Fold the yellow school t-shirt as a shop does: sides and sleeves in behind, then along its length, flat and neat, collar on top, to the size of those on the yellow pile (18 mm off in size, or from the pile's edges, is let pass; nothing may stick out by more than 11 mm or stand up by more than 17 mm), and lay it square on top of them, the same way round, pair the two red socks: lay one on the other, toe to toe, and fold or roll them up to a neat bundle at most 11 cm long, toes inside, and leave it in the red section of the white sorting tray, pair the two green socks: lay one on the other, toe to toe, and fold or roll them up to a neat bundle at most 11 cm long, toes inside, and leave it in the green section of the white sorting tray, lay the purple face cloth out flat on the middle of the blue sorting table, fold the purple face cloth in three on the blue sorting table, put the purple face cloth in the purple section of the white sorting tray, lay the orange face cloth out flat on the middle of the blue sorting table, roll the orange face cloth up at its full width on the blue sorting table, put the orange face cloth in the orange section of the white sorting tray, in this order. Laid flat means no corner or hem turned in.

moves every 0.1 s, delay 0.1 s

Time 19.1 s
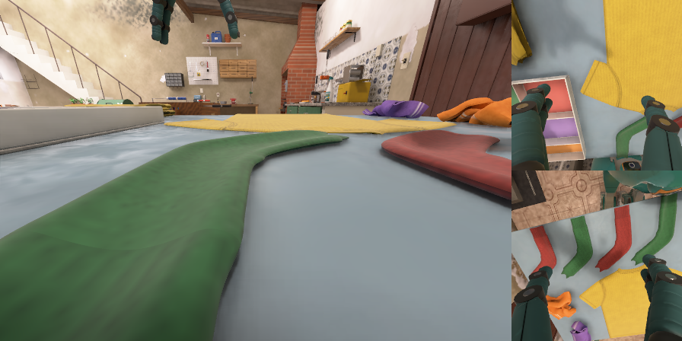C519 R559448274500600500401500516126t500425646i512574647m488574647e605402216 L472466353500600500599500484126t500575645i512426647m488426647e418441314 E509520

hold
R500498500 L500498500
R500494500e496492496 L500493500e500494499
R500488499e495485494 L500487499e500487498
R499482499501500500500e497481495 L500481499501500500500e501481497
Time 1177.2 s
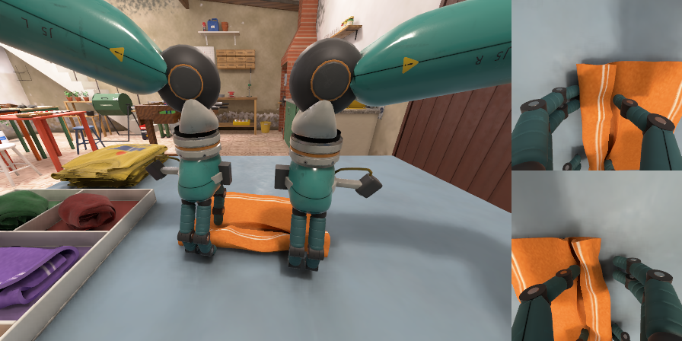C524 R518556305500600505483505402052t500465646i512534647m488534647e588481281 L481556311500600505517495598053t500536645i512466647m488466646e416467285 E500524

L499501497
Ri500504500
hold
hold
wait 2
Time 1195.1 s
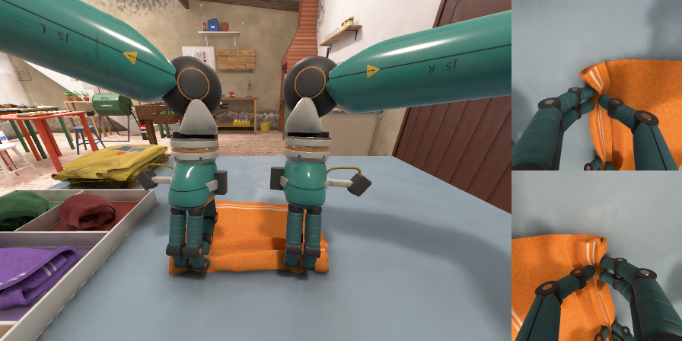C524 R516557300497598479486479403005t500489643i512513646m488511645e584486281 L479557300498598480514520597004t500511643i512490645m488490645e417470285 E500524

hold
Rm500497499
Ri500495498 Lt500498500m500503499
R500501500501500500500t500503499m500496499 L500501500501500500500i500504499
R500498498504500499500i500494498 L499499499504500500500t500497500
R500495497507500499500 L499496499507500500500m500504499
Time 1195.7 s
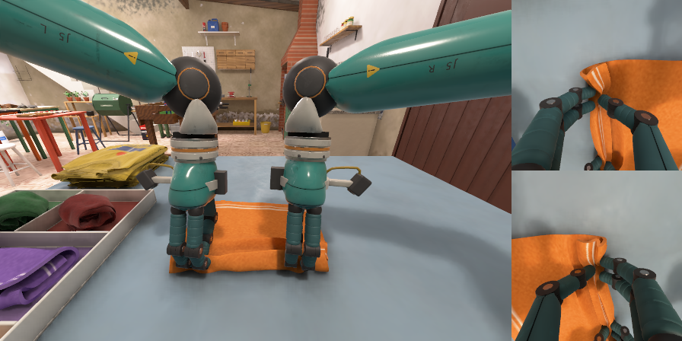C524 R516556300497598481486480403004t500490643i512512646m488510645e585485281 L479557300498598481514519597002t500510643i512491646m488491645e417469285 E500524

R500493496506500499500 L499493499i500504499
R500492495502500500500t500504499m500497499 L500492499501500500500t500496499i500504499m500504499
R500493495498500500500m500497499 L499493500498500500500i500504499m500504499
R500493495496500501500i500496498 L499494501496500500500i500504499
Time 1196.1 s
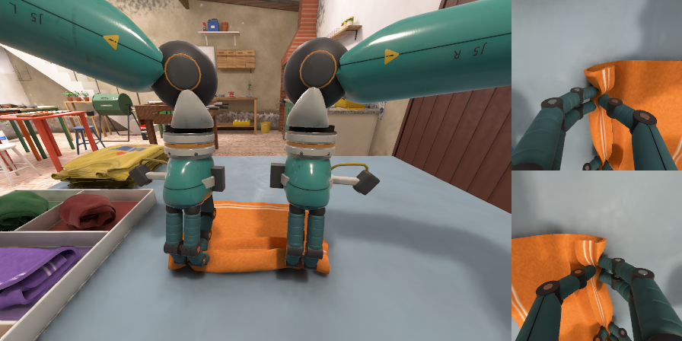C524 R516554299498599487486487402002t500490643i512510646m488509645e586483281 L479554300498599486514514598000t500510644i512492645m488492645e415467284 E500524

R500494496495500501500m500496499 L499494502496500501500t500496498i500505498m500504499
R500496497496500500500 L500495502496500501500t500495498
R499498498
R499499499499500500500i500495499
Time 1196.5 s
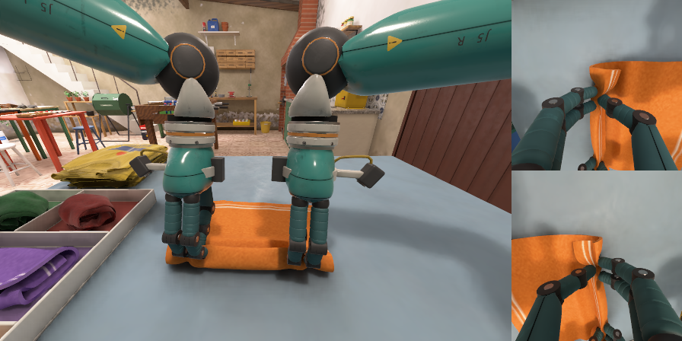C524 R516551297497598481486481403002t500490643i512510645m488509645e586483281 L478552300497598481514519597000t500510644i512493646m488493645e416466285 E500524

R500500500t500504499
hold
hold
R500500501493499501500t500505498i500495498m500495498 L500499502493500501500
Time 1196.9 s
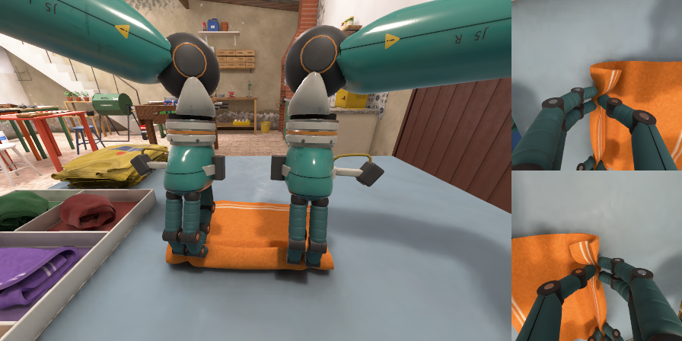C524 R515551296497598480486480403001t500490644i512509646m488509645e586482281 L478551300497598480514520597000t500510644i512493646m488493646e416467285 E500524

R501499501487499502500 L501498504486500501500
R501499502484500502500 L501499505483500502500
R501499503483500502500 L500500505483500502500
R501499503482500503500 L500500505483500502500m500505498
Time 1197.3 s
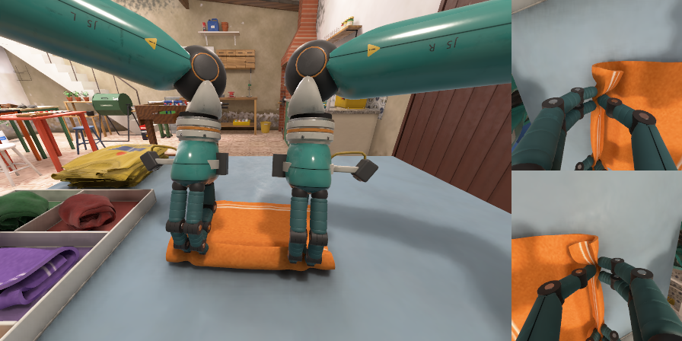C524 R516550297495592462487462408001t500491643i512510646m488509645e582485282 L478551302494592462513539591000t500509644i512493646m488493646e423472286 E500524

R501500503483500503500 L500500505483500502500
R501501503483500502500 L501501504483500503500
R501501504485500502500 L501501504485500503500
R501501502491500501500 L501501502491500501500
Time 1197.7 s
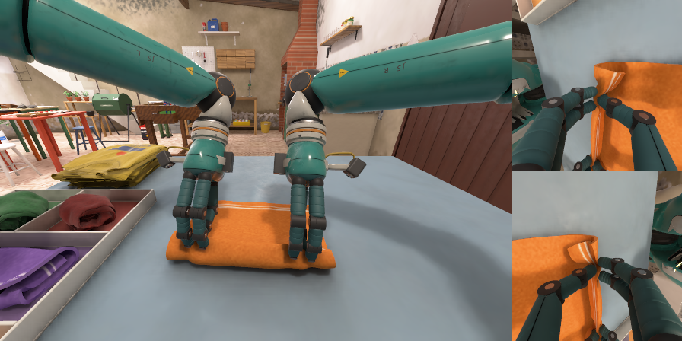C524 R516550298491580440489440421001t500491643i512510646m488509646e574490283 L479550303492580440511561579000t500509643i512493646m488493646e436480287 E500524

hold
hold
hold
hold
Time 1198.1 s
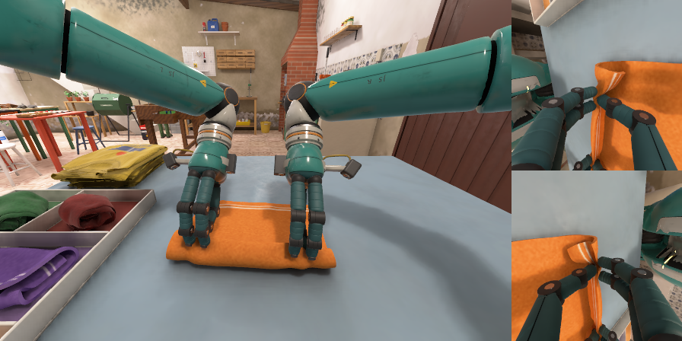C524 R516550298491576436490436424001t500491643i512510646m488509646e573490283 L479550303492576436511565576000t500509643i512493646m488493646e438481287 E500524

R500503504499500500500 L499504502499501501500
R500506507498500500500 L499506504
R500508508498500499500 L500507505499500501500
R501507508 L501506507
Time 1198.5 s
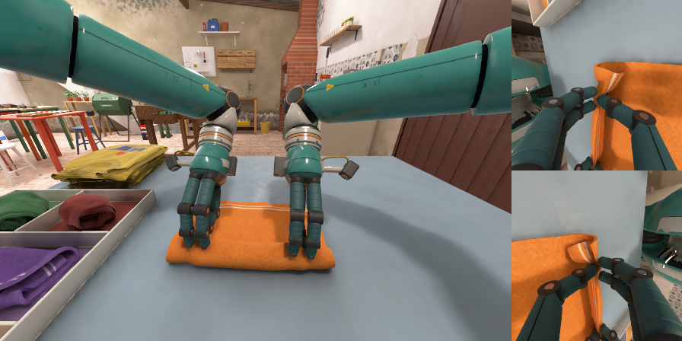C524 R516552300491575435490434425001t500491643i512510646m488509646e569491284 L478552304490576435511565575000t500509643i512493646m488493646e441483287 E500524

R501506509501500500500 L502505507501500500500
R502506509503500500500 L501504507502500500500
R502505508504500499500 L501504507503500500500
R501503506504500499500 L501504508504500500500
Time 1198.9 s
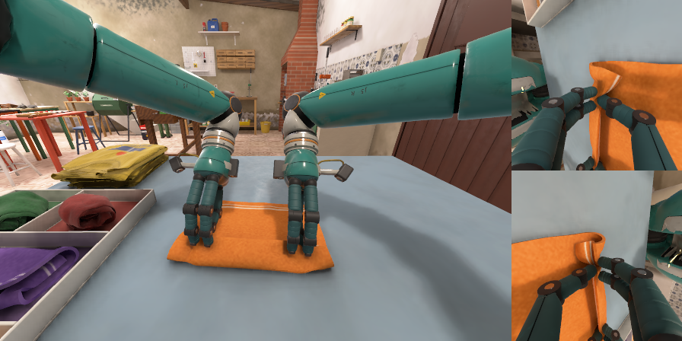C524 R517554303491577436489436424001t500491643i512510646m488509646e567491284 L479554307491577436511564576000t500509643i512493646m488493646e445484287 E500524

R501502505504500500500m500495498 L500503507504500499500
R501501505504500500500 L500502505504500499500
R500501503
hold
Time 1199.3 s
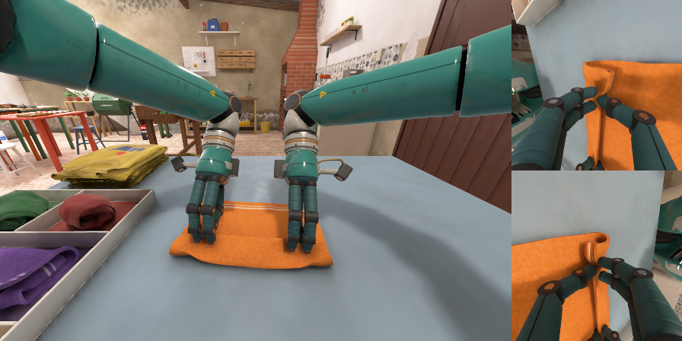C524 R517555305492580440489440421001t500491643i512510646m488509646e568491284 L479555310491580440511560579000t500509643i512493646m488493646e445484287 E500524

hold
hold
R500499501504501499500 L501500502505500499500
R499499501509501499500t500504499 L502500503509500499500
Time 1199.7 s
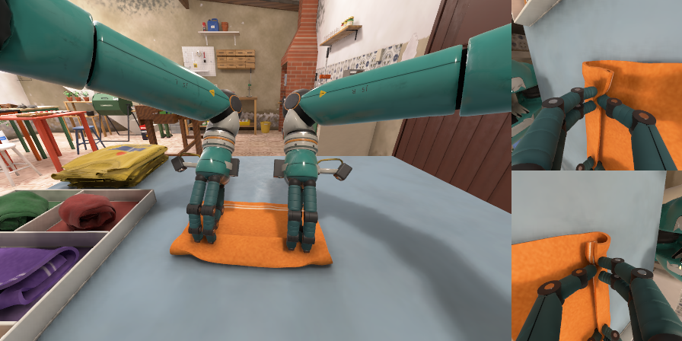C524 R517555306492581442488442420001t500491643i512510646m488509646e569490284 L479555310492582443512558581000t500509643i512493646m488493646e443482287 E500524

R499499502514500498500t500502500i500496498m500497499 L502499503513500498500t500498500i500503499m500502499
R500500503516500498500t500496501i500502499m500503500 L501499502516500498500t500503501i500497500m500496500
R501499504517500498500t500493502i500505500m500506501 L500499503517500497500t500507502i500492501m500492501
R502499504517500498500t500493502i500505501m500506501 L500499505517500497500
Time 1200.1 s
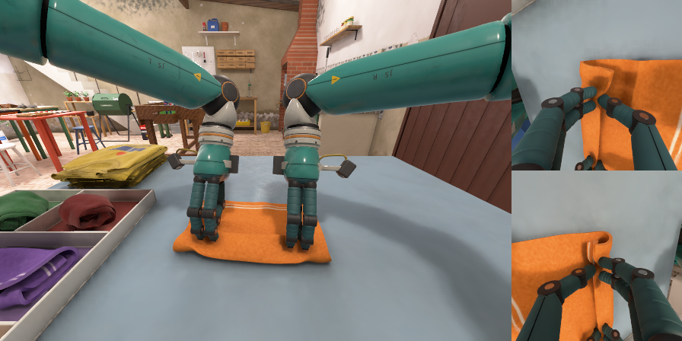C524 R517555307494591459487459410005t500489644i512511646m488510646e575487284 L480555312493591459513541590003t500511644i512491646m488491646e434477288 E500524

R501499505517500498500t500492501i500508501m500508501 L501498506518500497500t500508501i500491501m500492501
R500499505517500498500t500495500i500505500m500505500 L501497506518499498500t500504500i500495500m500496500
R500498507517500497500t500494500i500506500m500506500 L501497506517500498500t500506500i500494500m500494500
R501498508517500497500t500497500i500503500 L501497507517500497500t500503500i500497500m500496500
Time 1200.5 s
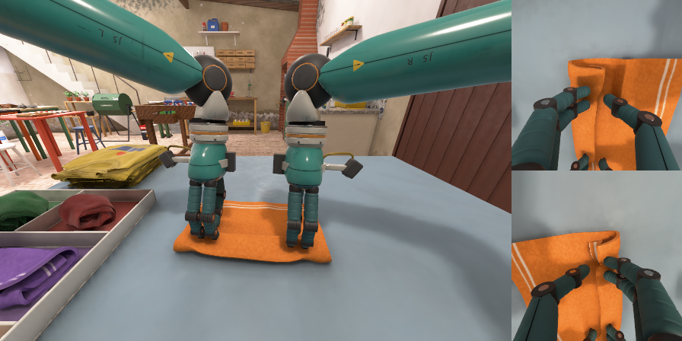C524 R518555311499599487486487402022t500480645i512519647m488519647e583482283 L480554315498599488514513598020t500519645i512482647m488482647e423468286 E500524

R501497508517500498500t500495500i500505500m500505500 L500497508516500497500t500506500i500494500m500494500
R501497508516500498500 L501496508516500498500t500504500i500496500
R501497507514500498500t500495500i500506500m500505500 L501497507514500498500t500505500i500495500m500495500e494488498
R501497506512500499500i500504500 L501498506512500498500
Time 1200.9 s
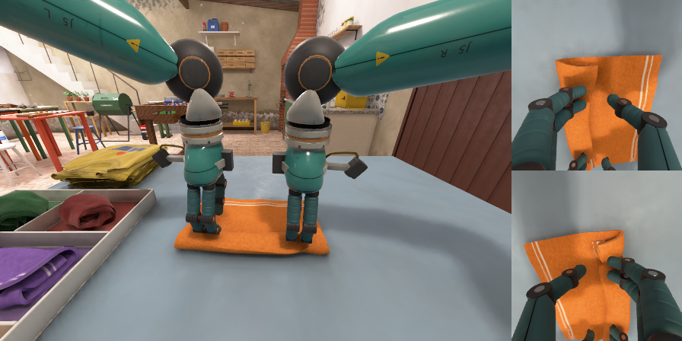C524 R518553314502599510486510402032t500475646i512524647m488524647e585479282 L481553319501599511514489598032t500525646i512476647m488476647e418463285 E500524

R501498505509500499500t500497500m500503500 L501498505509500499500t500503500i500497500m500497500
R501499504506500499500 L501499503505500499500
L500500502
hold
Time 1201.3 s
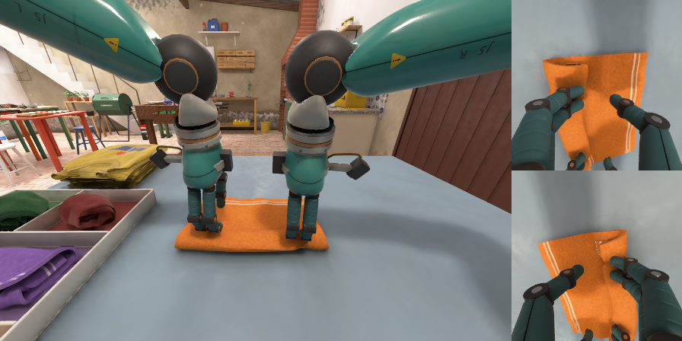C524 R519553316503598520486520403037t500472646i512527647m488527647e586478282 L481552321503598519514480597037t500528646i512474647m488473647e417462285 E500524

hold
hold
R498501497497493500500t500505500i500495500m500494500 L498501496498493501500t500495500i500505500m500505500
R496501494495486501500t500509500i500491500m500490500 L496502491495487501500t500491500i500510500m500509500
R497501493496489501500t500512500i500488500m500488500 L497502489494490500500t500488500i500512500m500512500
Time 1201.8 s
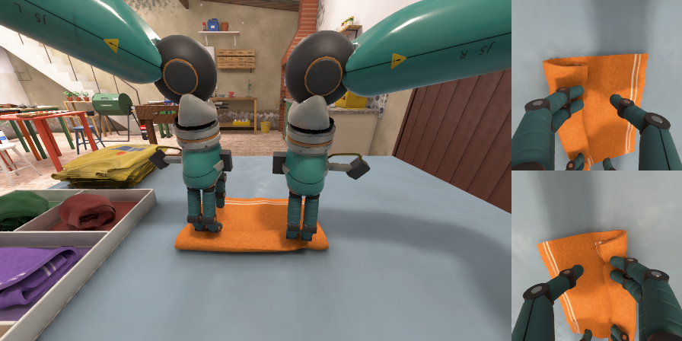C524 R518553315502598517492517402033t500474646i512525647m488524647e586478282 L481553320501598518507482598033t500525646i512476647m488475647e418462285 E500524

R499501492497496500500t500503499i500497499m500498499 L499501490493497500500t500488500i500512500m500512500
R500501494495500500500t500506498i500495498m500495498 L500500492491500500500t500497499i500503499m500503499
R500500497492500500500t500505500i500495500m500495500 L500500494489500500500t500497500i500503500m500503500
R500500499490500500500t500503501i500497501m500496501 L500501496487500501500t500495500i500505500m500505500
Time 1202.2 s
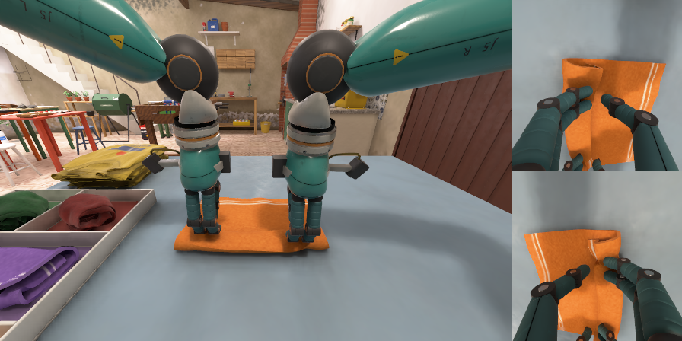C524 R518553313500599510499510401016t500483644i512517646m488516646e586478282 L480553316500600506502494600011t500515645i512486646m488486646e418464285 E500524

R500500498490500500500t500503501i500497501m500497501 L501500497487500501500t500496500i500505500m500504500
R501501499489500500500t500504500i500496500m500495500 L501500498488500500500t500495500i500506500m500505500
R501501501488500500500t500505500i500495500m500495500 L500501499489500500500t500495500i500506500m500505500
R500501501487500500500t500505500i500495500m500494500 L500502500490500500500i500505500m500505500
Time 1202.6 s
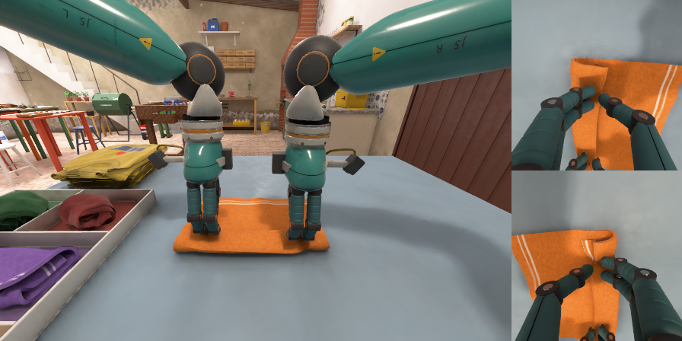C524 R518553312500600494499494400007t500488645i512512647m488511647e583480283 L480553314499599487502513599002t500510645i512492647m488490647e421467286 E500524

R499500502487500500500t500505500i500495500m500495500 L500502501490500500500t500495500i500506500m500506500
R500501502487500500500t500505500i500495500m500494500 L500502501489500500500t500495500i500506500m500506500
R500501502488500500500t500505500i500494500m500494500 L499501500490500500500t500495500m500506500
R500501501493500500500t500505500i500494500m500494500 L500501500494500500500t500497498i500504498m500503498
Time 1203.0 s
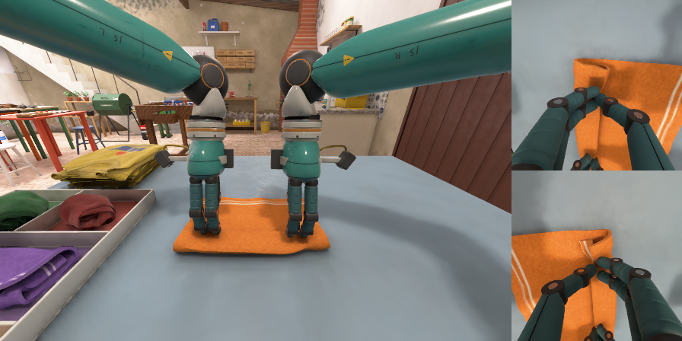C524 R518553312500597475499475403000t500493646i512508647m488505647e577482284 L480554314499596472502528596000t500505646i512497648m488496647e426472287 E500524

Rt500506499i500493499 Lt500492497i500508497m500507497
R501500500500500500500t500505498i500495498m500496498 Lt500489495i500510496m500509496
Rt500508496i500492496m500493496 L499500500500500500500i500509496
R500501500t500511495i500489495m500491496
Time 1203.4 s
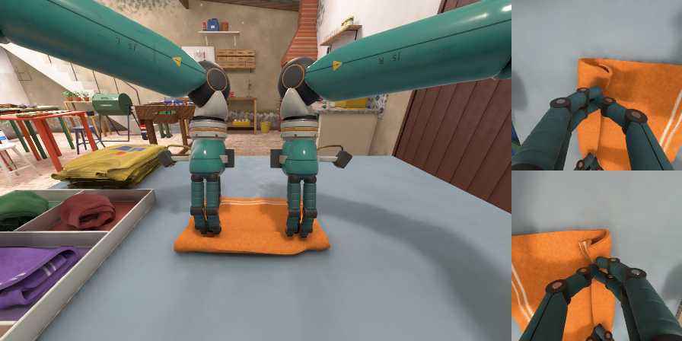C524 R518553312499596471499471404000t500495646i512506648m488502648e576482284 L480554314499595469502531595000t500503645i512499647m488498647e427472287 E500524

hold
hold
Ri500493497
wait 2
R500500499495500500500t500507496i500494497m500494497 L500500500495500500500
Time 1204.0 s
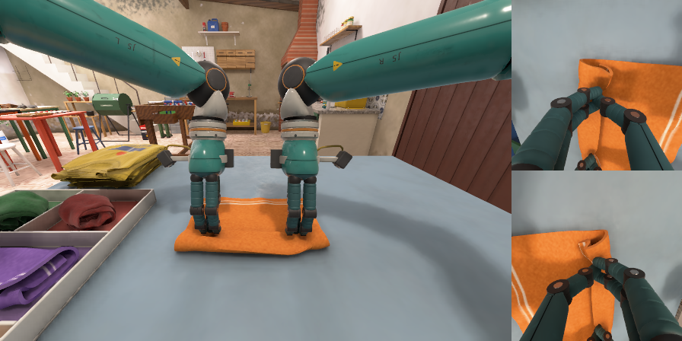C524 R518553312499596471499471404000t500498645i512502647m488501647e576482284 L480554314499595468502532595000t500502645i512500647m488499647e426472287 E500524

R501499498490500500500t500502498i500498498m500498498 L500499499491500500500t500492496
R501499498488500500500t500493500i500506500m500508500 L500500497489500500500t500496498i500503498m500503498
R501498498490500500500t500496501i500504501m500505500 L500499497491500500500t500500499i500499499m500499499
R500498494499500500500t500486501i500513501m500513500 L500498494500500501500t500512500i500488500m500488500
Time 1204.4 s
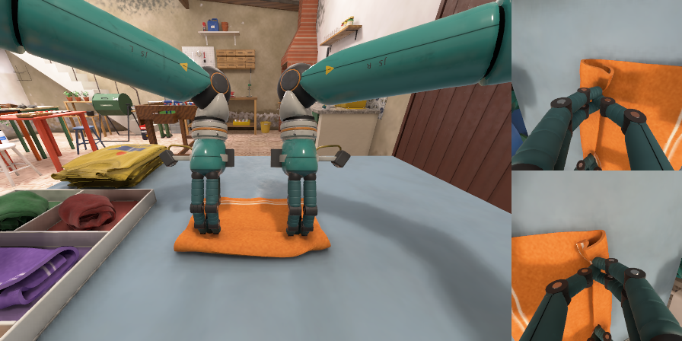C524 R518553311499591459499459409000t500495645i512504646m488503646e571484285 L480553312499590457501543590000t500502645i512499647m488499647e431476287 E500524

R500497490509500500500t500492501i500505500m500505500 L499497491511500501500t500505500i500496500m500496500
R500497490513500500500t500488500i500511500m500511500 L499497490515500500500t500511501i500489500m500490501
R500499491513500500500t500497500i500503500m500504500 L500500492514500499500t500504500i500496500m500496500
R499501493512500500500t500491500i500511500m500511500 L500501494512500499500t500511500i500488500m500488500
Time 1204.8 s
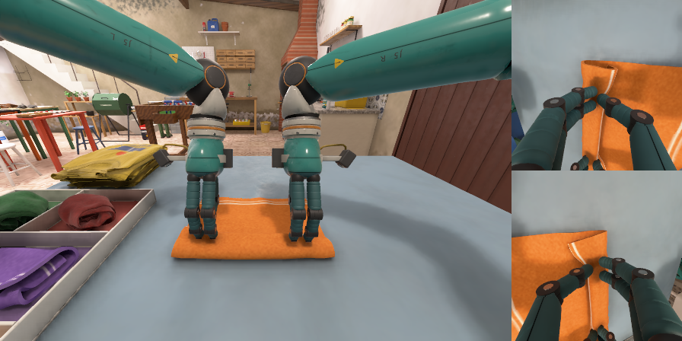C524 R518552308500595469499469405013t500483646i512514647m488513646e579481284 L480553309499595470501530595004t500511645i512490647m488490647e422470286 E500524

R499502494512500500500t500498500i500504500m500504500 L500500495512500500500t500503500i500496500m500496500
R500502495512500500500t500490500i500511500m500511500 L500501496512499500500t500510500i500490500m500490500
R500503495513500500500t500497500i500503500m500504500 L500502496512500500500t500504500i500496500m500496500
R500504496513500500500t500490500i500510500m500510500 L500503496513500500500t500511500i500489500m500489500e494488498
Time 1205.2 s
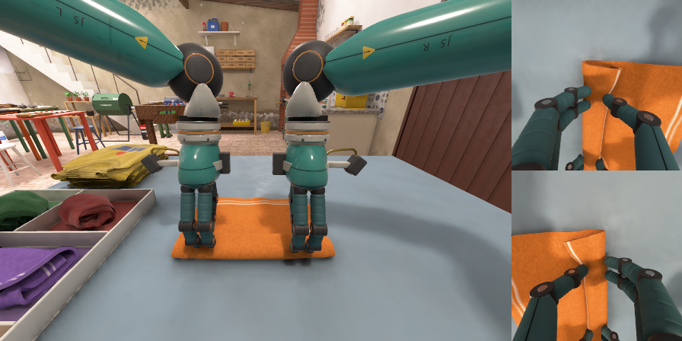C524 R518553306500599488499488401029t500476646i512522647m488522647e585479282 L480553308499599488501512599021t500520645i512482647m488482647e418465285 E500524

R500504497512500500500t500497500i500503500m500503500 L501503496513500500500t500503500i500496500m500496500
R500503498512500500500t500495500i500506500m500505500 L501502497512500500500t500506500i500493500m500493500
R499503499511500500500i500502500 L500502498511500500500t500503500m500497500
R499503500510500500500 L499503499511500500500
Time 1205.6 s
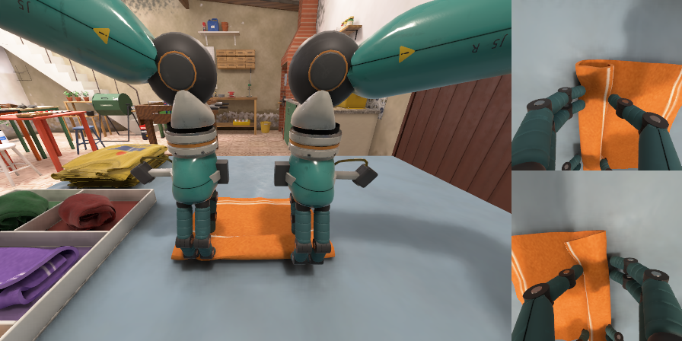C524 R517554305500600506499506400040t500471646i512528647m488528647e588479281 L480554307499600506501494600035t500527645i512474647m488474647e416461284 E500524

R500503500509500500500 L500503499510500499500i500499500
R500502499506500500500e501497500 L501502500506500499500
L500501500502500500500
hold
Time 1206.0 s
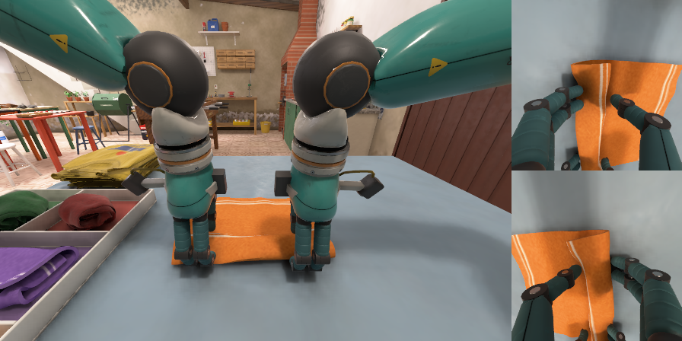C524 R517555305500599517499517401042t500469646i512529647m488529647e588478281 L480555307500598518501482598039t500528646i512472647m488473647e416461284 E500524

L500501500
hold
hold
Lm500499500
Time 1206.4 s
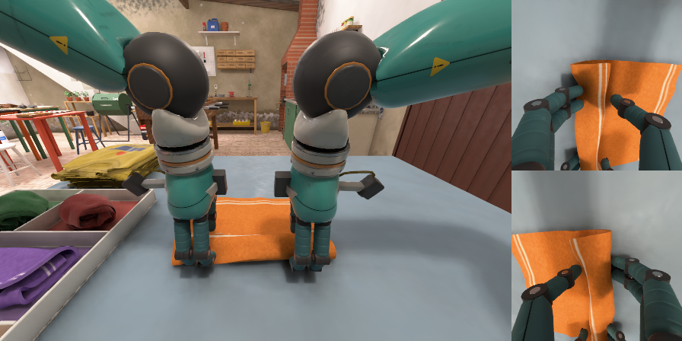C524 R517555305500599517499517401043t500469646i512529647m488529647e588478281 L480555307500598518501482598038t500528646i512473647m488473646e416461284 E500524

hold
Li500501500
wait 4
R502497500506500500500t500499500i500502500m500501500 L500495499501500500500i500499500m500498500
R503494498512500500500t500501500i500500499m500499500 L500491498503500500500t500499500i500501500m500499500
R502493493511500500500 L500492493504500500500m500501500
R500495490506501500500t500505500i500495500m500496500 L500497487504500500500t500497500i500503500m500503500
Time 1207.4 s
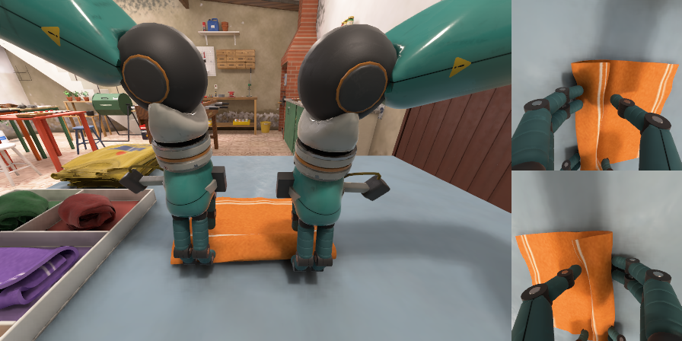C524 R518554304500596527499527404043t500469646i512529646m488529647e590478281 L480553306500598520501480598038t500528646i512473647m488472646e415459284 E500524

R500498489501501500500t500504499i500498500m500498500 L500501486503500500500t500497499i500503499
R500501490498500500500t500507498i500495499m500495499 L500503487502500500500t500499500i500501500m500502500
R500501494t500502500i500499500m500499500 L500503492e501499500
Rt500504500i500498500m500497500
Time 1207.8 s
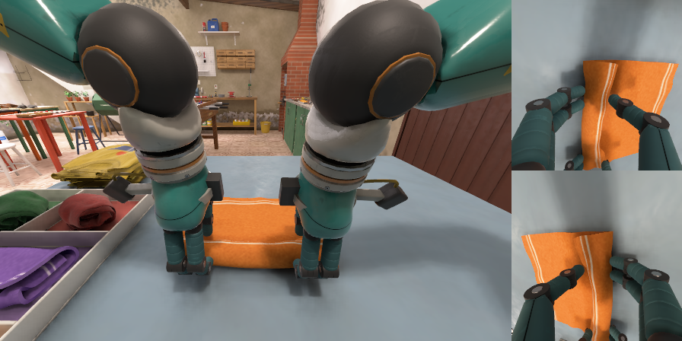C524 R518553300500596529498529404033t500475645i512525646m488525646e590478280 L480553301500597524501476597034t500526645i512475646m488475646e415460284 E500524

Rt500498501i500500501m500500501 L500500500
R500501500499500499500
hold
R500500500500500500500t500499500
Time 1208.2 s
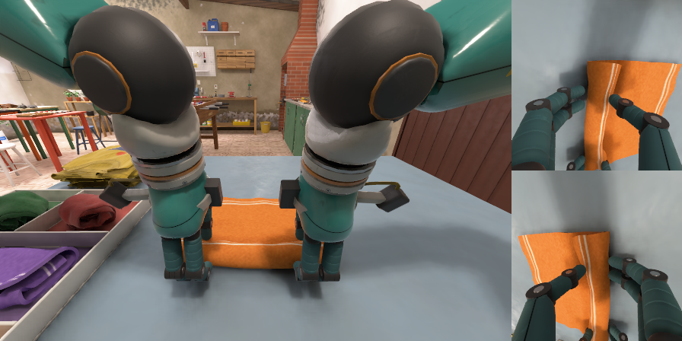C524 R518553300501596528498528404033t500475646i512525647m488525647e590478281 L480554300500597524501476597034t500526645i512475647m488475646e415459284 E500524

R500500500
hold
hold
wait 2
R499503499492500500500t500501500i500498500m500498500 L501501501494500500500t500498500i500502500m500501500
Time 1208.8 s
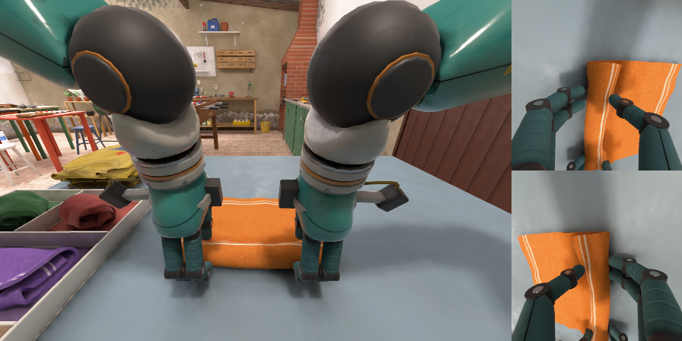C524 R518553300501596528498528404034t500474646i512525647m488525647e590478281 L480554300500597524501476597034t500526645i512475647m488475646e415459284 E500524

R499505498485500500500i500499500 L502503502487500500500t500495499i500504499m500504499
R499506499483500501500t500504499i500497499m500496499 L502504503485501500500t500499500i500501500m500501500
R499505500484499501500t500501500i500499500m500499500 L501504503487501500500t500496499i500504499m500503499
R500503500490499500500t500501500 L500503502492500500500t500501501i500500501m500500501
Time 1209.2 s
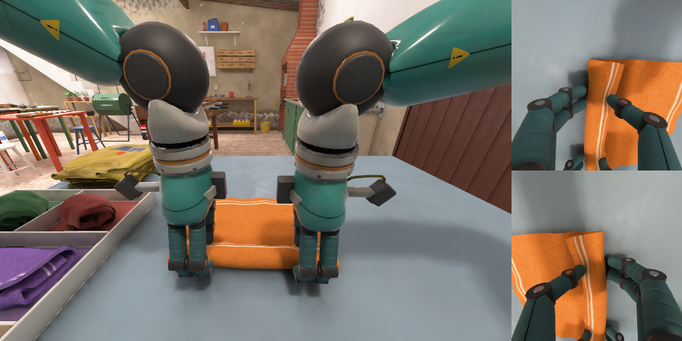C524 R518556299500600506499506400029t500476645i512523646m488522647e589479281 L480555301500600505502495600029t500523645i512477646m488477646e416461284 E500524

R500500500496500500500
hold
hold
hold
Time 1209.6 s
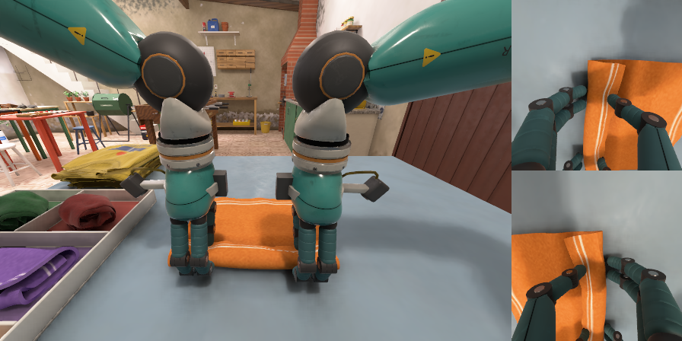C524 R518556299500600502499502400030t500476645i512523647m488523647e588479281 L480555301500600503502497600030t500524646i512477647m488477647e416462284 E500524

R500501500
R500502500 L500501500
R500502500 L500502500
R500502500 L500502500
R500502500 L500502500
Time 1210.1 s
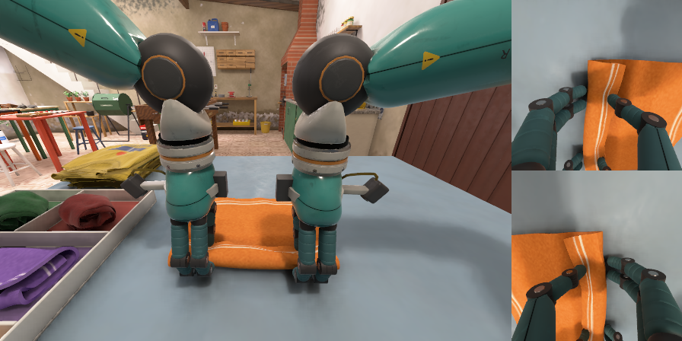C524 R518556299500600502499502400030t500476645i512523647m488523647e588480281 L480556301500600503502497600030t500524646i512477647m488477647e416462284 E500524

R500502500 L500502500
R500502500 L500502500
R500502500 L500502500
Lt500500499
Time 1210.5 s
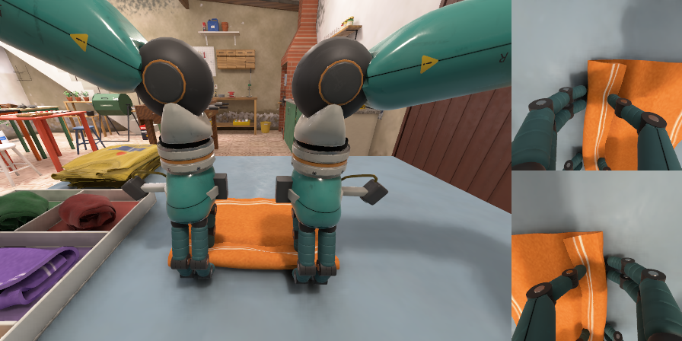C524 R518557299500600502499502400030t500476645i512523647m488523647e588480281 L480556301500600503502497600030t500524646i512477647m488477647e416463284 E500524

hold
Rt500499501
hold
Rm500499499 Lt500497501i500503500m500503500
R500501501498500500500t500503499i500497499m500496499 L499501502499500500500t500498500i500504499m500503499
R500501503497500500500t500504500i500497500m500496500 L498500503498500500500t500495498i500506498m500506498
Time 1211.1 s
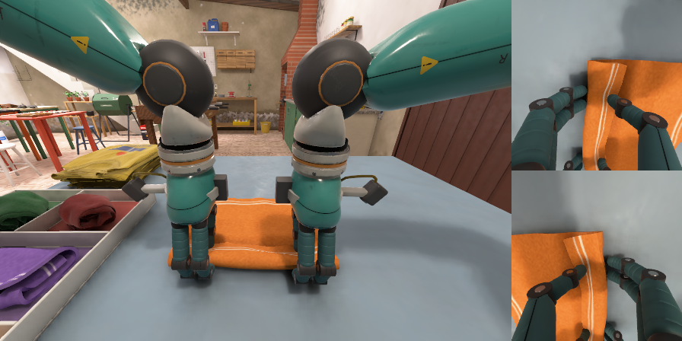C524 R518557299500600502499502400028t500477645i512523647m488522646e588480281 L480557301500600503502497600027t500523645i512479647m488479647e416463285 E500524

R500500504495500500500t500502500i500499500m500499500 L498500503495500500500t500491498i500508498m500508498
R501500503492500500500t500505499i500497499m500497499 L499500504493500500500t500493498
R501501504490500500500t500508497i500493498m500494498 L500500505491500500500t500495499i500505499
R500501504489500500500m500494498 L500500505489500500500t500496499i500505499m500504499
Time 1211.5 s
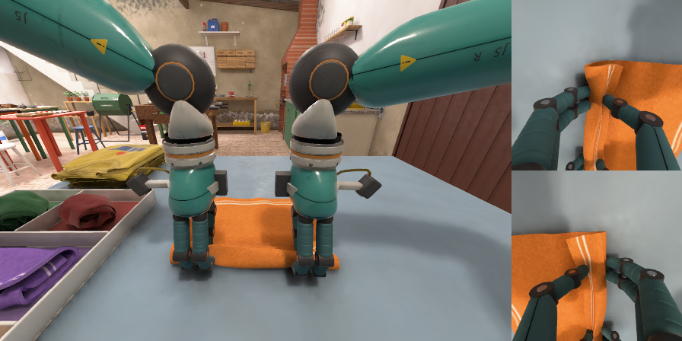C524 R518556301500600492499492400019t500483644i512519646m488518646e587481282 L480557303500600493502507600013t500516643i512486645m488485645e417464285 E500524

R500501504487500500500m500495499 L500501505487500500500
R500500504486500500500t500504499 L500501505487500500500t500497499m500504499
R500501504487500500500t500503500m500496499 L500501505488500500500i500503499
R500502504488500500500t500503500i500497500m500496499 L500502504489500500500t500498500i500503499
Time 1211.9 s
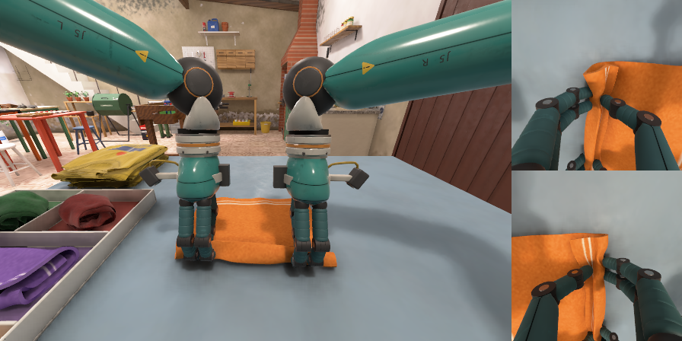C524 R518556302500596474499474404012t500487643i512516645m488516646e582483283 L480556304500597475502525597007t500512642i512488645m488487645e420469286 E500524

R500502503490500500500m500495499 L500502503491500501500m500503500
R500502502493500500500t500502500i500497500 L500502502494500501500i500503500
Rt500502500i500497499m500496499 L500502501497500500500t500499501
Rt500502500 Li500503499m500504499
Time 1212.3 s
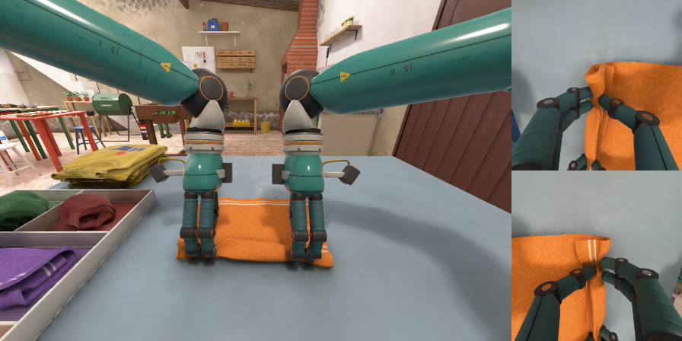C524 R518556303499593464499464407006t500490642i512513645m488513645e578484283 L480557305500594466502534594005t500511642i512489645m488488645e424472286 E500524

Rm500496499 Lt500498500i500504499
Ri500498500 Lm500505499
Rt500502500
R501498500502500500500 L500498500502499501500t500498500i500504499
R502494501504500500500i500497500 L500493500
R502492504500500500500m500496499 L500491502498500500500t500497500i500504499m500505498
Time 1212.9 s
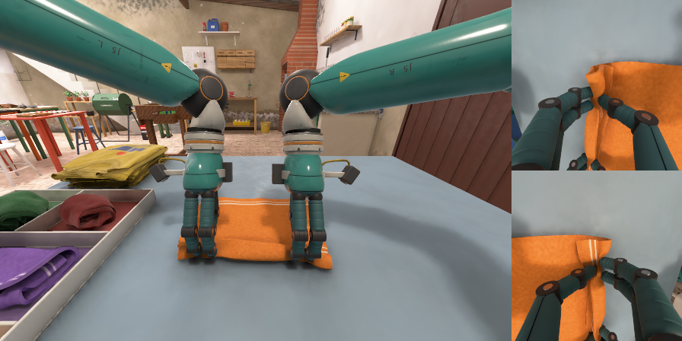C524 R518556303499594466499466406004t500490643i512512645m488512645e580483283 L480556305499594467501533594004t500511643i512490645m488489646e423471286 E500524

R501492506493500500500t500503499i500497499 L500491504493500500500i500504499
R500492507489500500500i500497499m500497500 L499492505490500500500t500496499m500506498
R500492508489500500500m500497500 L499492505489500500500i500504499
R500492508490500500500 L499492506489500500500
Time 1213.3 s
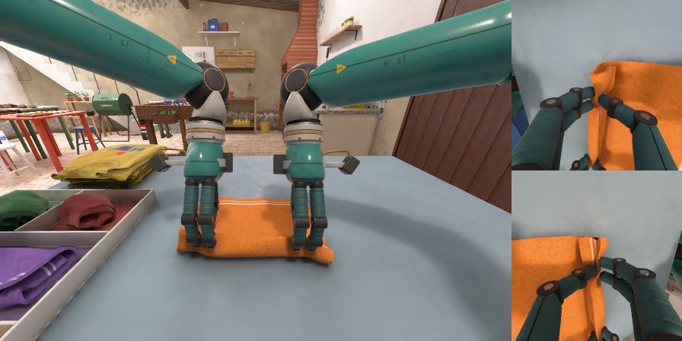C524 R518552305499590456499456410003t500491643i512511645m488511645e574483284 L480552306500590457501543590003t500511644i512491645m488489646e427473287 E500524

R500494507490500500500t500503499i500497499m500496499 L500493505490500501500
R500495506492499500500 L500495504492500501500t500495499
R500497505494499500500 L500497504494500500500m500506498
L500498503496500500500t500495498i500504498
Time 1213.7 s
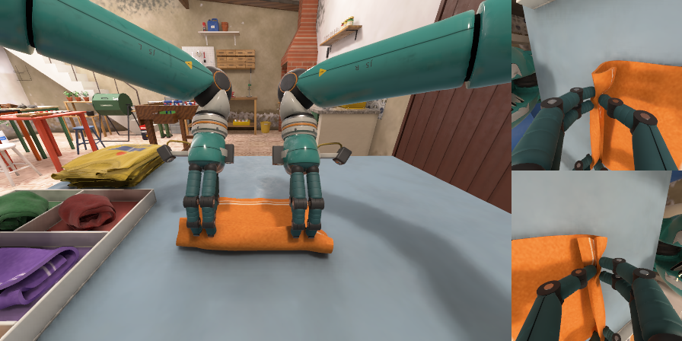C524 R518549308499584445499445416002t500491643i512511645m488510645e567484285 L480549308499584445501555584003t500510644i512492646m488489646e434476288 E500524

R500500500499500499500t500504499 Li500505498m500507498
Ri500496499 Lt500495498
hold
R500501501m500496499
